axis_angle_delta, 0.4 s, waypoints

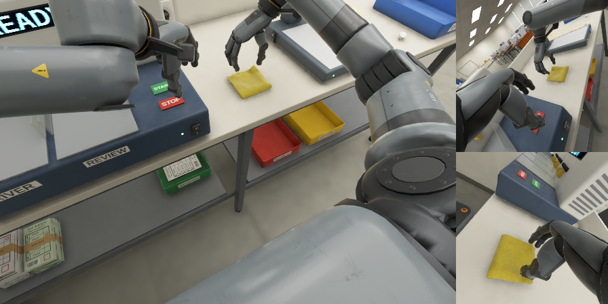R 611 -365 867, -6 -3 -100, 27 96 -5, 54, tips 17 12 123, 27 82 125, 6 82 124, -16 82 121. L 485 -132 991, 13 -12 -98, -75 64 -17, 64, tips 17 -7 123, 27 -87 125, 6 -87 125, -13 -40 67. Head -28 56. Camera 113 -34 1273, 49 -26 -83, -47 -88 0

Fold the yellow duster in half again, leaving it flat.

right position: -1.2 -0.1 -0.8; rotation: 0.07 0.02 1.00 17.8; gripper: 5.4; thumb: 0.0 0.0 0.0; index: 0.0 0.0 0.0; middle: 0.0 0.0 0.0; ring: 0.0 0.0 0.0
left position: 0.0 0.0 0.0; gripper: 6.4; thumb: 0.0 0.1 0.0; index: 0.0 0.0 0.0; middle: 0.0 0.0 0.0; ring: 0.0 -0.1 0.0
head: 0.1 0.0
